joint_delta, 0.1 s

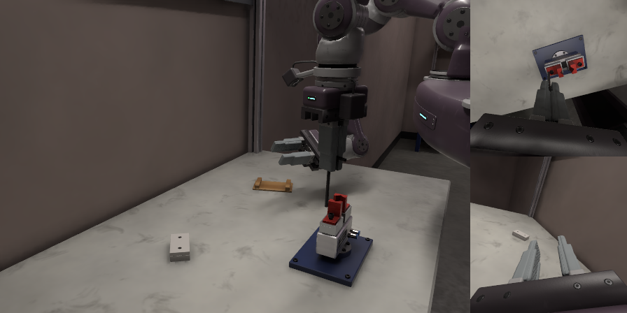R joints 24 64 48 88 -73 -99 130, 413 -115 136, 68 73 4, 61 -60 51, 32. L joints -20 12 25 133 2 11 159, 283 107 194, -1 0 -100, -64 -77 1, 4. Torso joints 853. Base. Camera 238 702 378, 32 -90 -29, -94 -33 0

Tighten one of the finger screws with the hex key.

L498500499500490499511496 B500500500
